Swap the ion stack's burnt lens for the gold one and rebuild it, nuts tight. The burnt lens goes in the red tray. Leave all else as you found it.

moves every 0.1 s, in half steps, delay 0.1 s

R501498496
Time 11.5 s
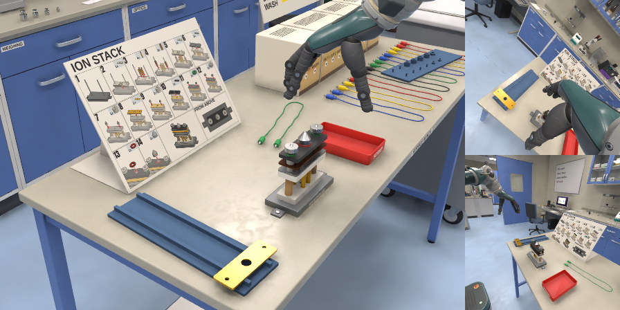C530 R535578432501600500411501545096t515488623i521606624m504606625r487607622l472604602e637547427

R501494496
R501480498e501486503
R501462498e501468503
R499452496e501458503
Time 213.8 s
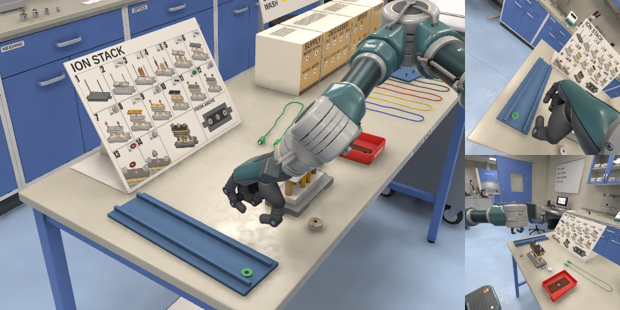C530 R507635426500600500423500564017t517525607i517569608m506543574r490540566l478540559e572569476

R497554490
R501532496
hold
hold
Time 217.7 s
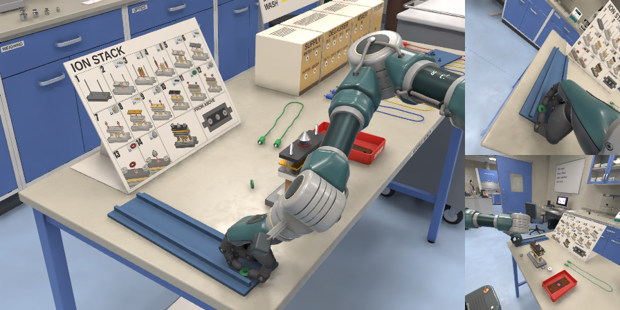C530 R506656423499600501423499564006t518532606i518562607m507544565r490542558l478541552e566579474

R506482502t500502499r500500501
R511488512m500500502
R517494525r500500501
R519498530i500498499l501500501
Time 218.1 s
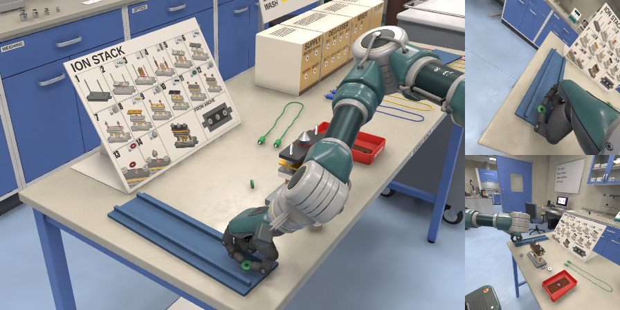C530 R507653425499600501423499563006t518532606i518562607m507544566r490542559l478541553e571578476

R520500528r500500501
R516504520m500499501
R511508512
R505506504
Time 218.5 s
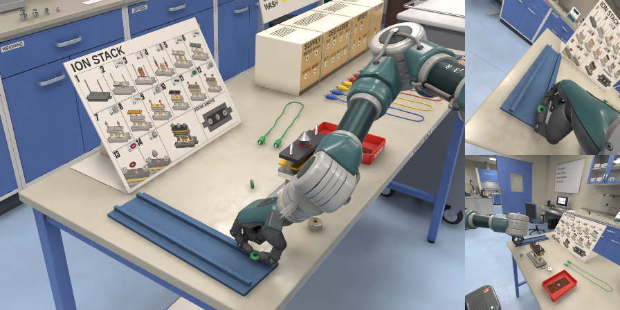C530 R511654431499600501423499564006t518532606i518562607m507544567r490542560l479541554e578578478

hold
hold
R501500498
hold
R501502498
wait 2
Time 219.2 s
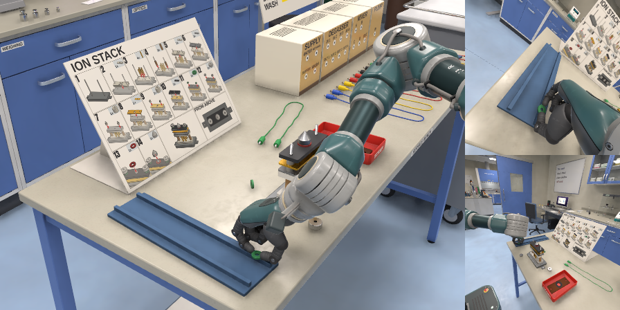C530 R511654432499600501423499564006t518532606i518562607m507544568r490542560l479541554e578578478

Rt499501500i500498500
R501500498499500497500t500501500i500499500
Rt500499500i500501500
Rt500498500i500502500
R501498496t500497500i500503500
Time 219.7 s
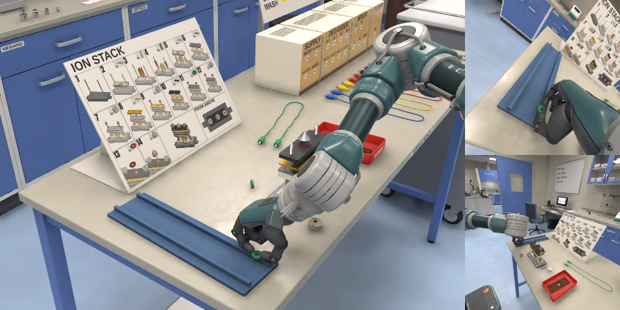C530 R511654432500600500423500564006t517532606i518562607m507544568r490542560l479541554e578578478

R501496496t500496500i499504500m500500501r500500501l500500501
R501486496t500495500i499504500m500500504r500499503l500499502
R501474498500502500500m500500505r500498503l500498503
R501458498500512500500i500502500r500498503l501498503
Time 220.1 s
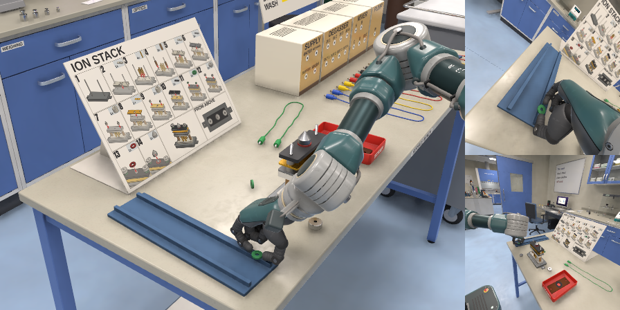C530 R511653432500600500423500564014t517527606i517567607m507543570r490541562l478540556e578576478

R499446497500524500500m500500502r500500502l500500502
R497444495500528500500m500500502r500500502l500500502
R497448495500524500500r500500502
R501468496500514500500
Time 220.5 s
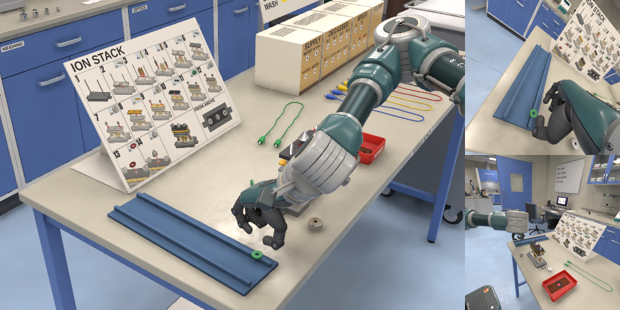C530 R511642431500600500434500575016t517525606i517568607m507543574r490540565l478539559e575572477

hold
hold
R501500498
Rt500500501i500500501
Rt500498504i499504506m499500504
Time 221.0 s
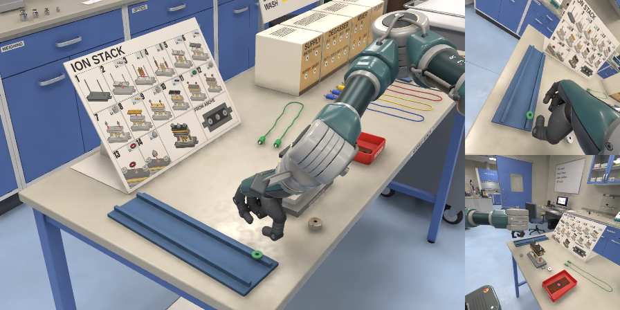C530 R511639431500600500437500578016t517525606i517569608m507543574r490540566l478539559e575571477

Rt500488514i500515515m499505522
Rt500475517i503528516m498524541
Rt500469512i506528509m498554543
Rt499477504i506519501m500553526
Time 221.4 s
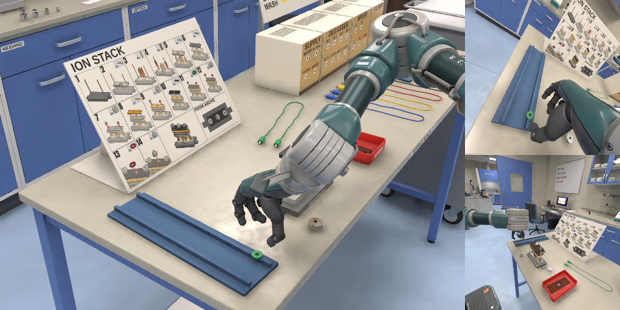C530 R511639431500600500437500578069t517500625i520598626m503569619r490540566l478539559e575571477

Rt498488498m503536506
Ri502503499m502515499
Rt499498499
hold
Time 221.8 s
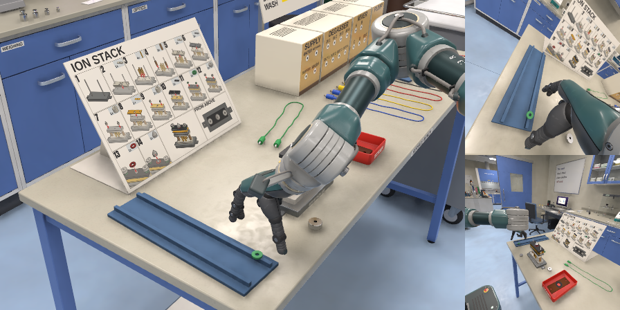C530 R511639431500600500437500578096t516489623i524606624m506606625r490540566l478539559e575571477

hold
R501500498501514498500t500507501i500494501m500497500
R501500496501526498500t500513501i500489501m500492500e472498490
R499502496502530501500t500517501i500486501m500487500
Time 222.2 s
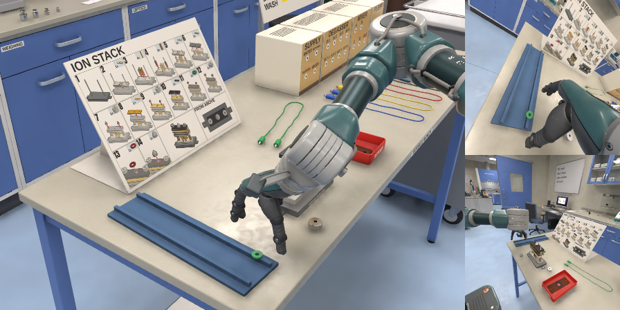C530 R511640431501600500445501583091t515495624i524599625m506602625r490540566l478539559e571571476

R501500496502532501500t500514500i500488500m500487500
R504502495500532500500t500514500i500488500m500488500
R501500496500530500500t500513500i500488500m500488500
R501502496500530500500t500512500i500488500m500488500e473494487
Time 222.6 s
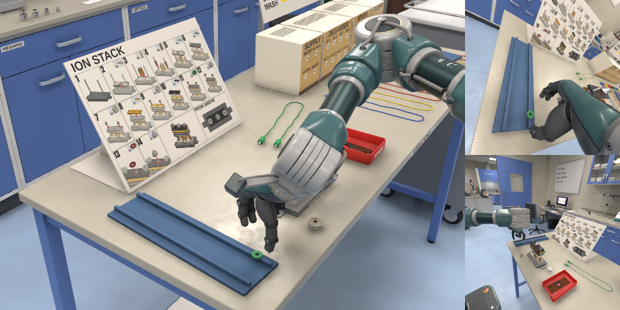C530 R511640431500600500465500594056t515514624i524582625m506586625r490540566l478539559e565573474

R503502497500530500500t500509500i500488500m500488500e472480484
R503500497500530500500t500502500i500495500m500489500e474470485
R501500496500530500500t500501500i500496500m500495500e472472482
R501500496500532500500t500502500m500497500e474476483
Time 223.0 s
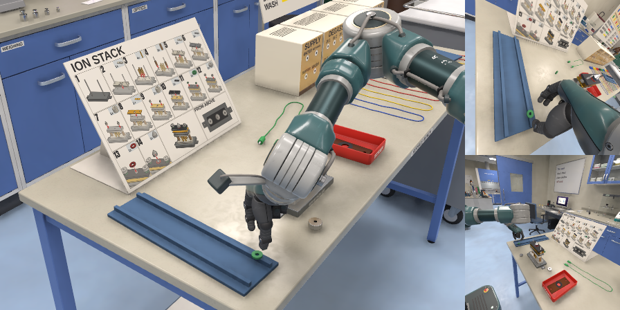C530 R511640431500600500487500599037t515521624i524572625m506572625r490540566l478539559e559567470

R503500497501532498500t499500500e476476483
R503500497501530498500t500503500i500497500m500497500r500501498l501501498e477474482
R502502494500530500500t500499500i500499500m501500500r500501500l501500500e479474482
R501502496500530500500t500504500i500498500m500498500r500500499l500500499e480474483
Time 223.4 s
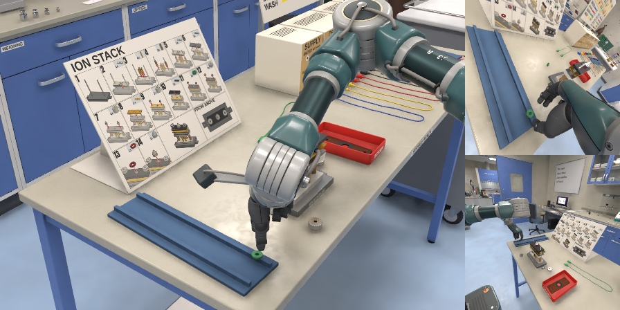C530 R512641430500600500510500600032t515523624i524569625m506570625r490541565l479539558e553562466

R501500496500530500500t500501500i500501500m500501500r500500501l500500501e482476483
R503500497500530500500
R503500497500530500500m500501500r500500501
R503502497500530500500e489494490
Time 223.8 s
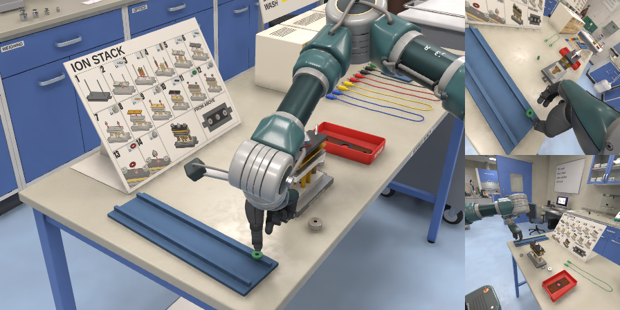C530 R512641430500600500532500595032t515524624i524570626m506571625r490540566l479539559e550560464

R502502494500530500500e486480485
R502500494500530500500
R501500496500530500500
R503502499498532499500
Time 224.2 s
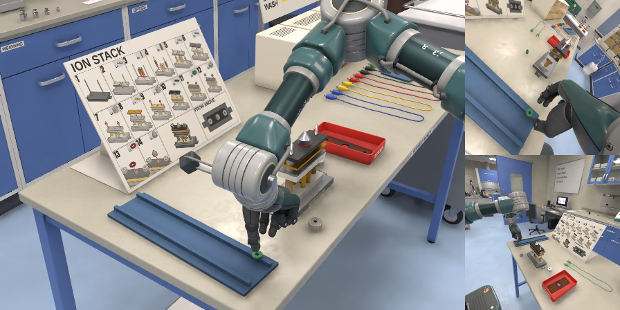C530 R512641430500600500552500585032t515524624i524570626m506571625r490540566l479539559e548558461

R503502497498530499500
R501500496500518500500
hold
hold
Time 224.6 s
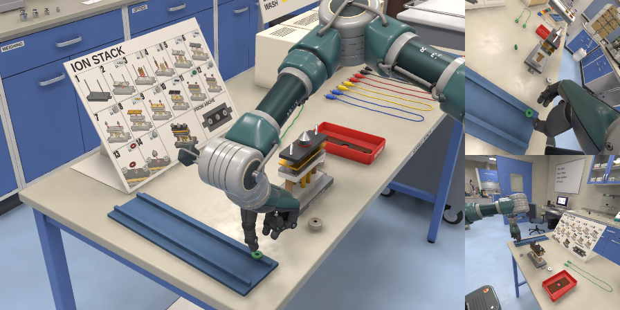C530 R513642430500600500564500577032t515524624i524570626m506571625r490540566l479539559e548559461

hold
R495520503503500497500
R487542506506500496500
R490546505
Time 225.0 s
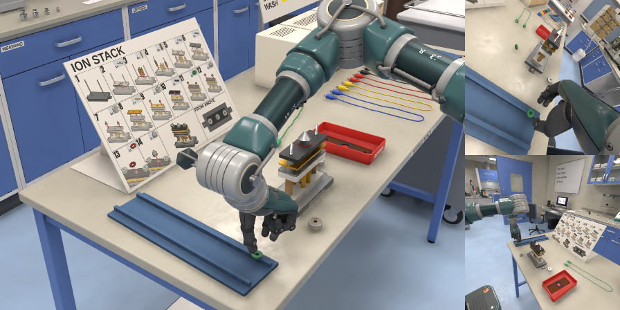C530 R511646431502600502564498577032t515524624i524570626m506571625r490540566l479539559e545562460

R496538501
R501526498
R501518496
R501510496
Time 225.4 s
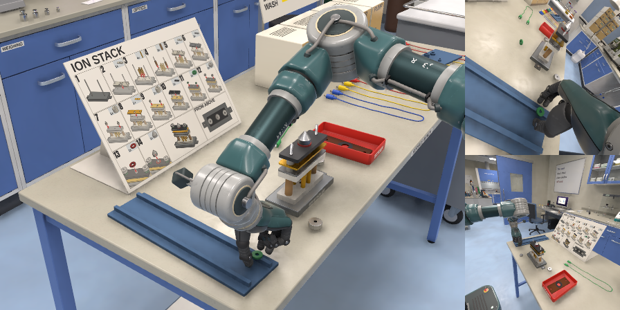C530 R511652431502600502564497577032t515524624i524570626m506571625r490540566l479539559e544566459

hold
Rt500498501
hold
R503506499
R503500499
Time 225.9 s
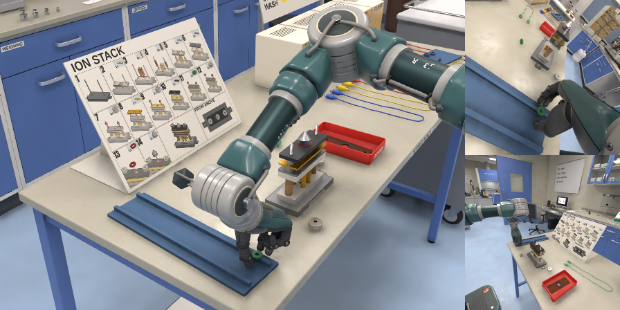C530 R511652431501600502564498577031t515525624i524570626m506571625r490540566l479539559e544566460

R503496499t500497501
R503496499
hold
Rt500500499
Rt500501499
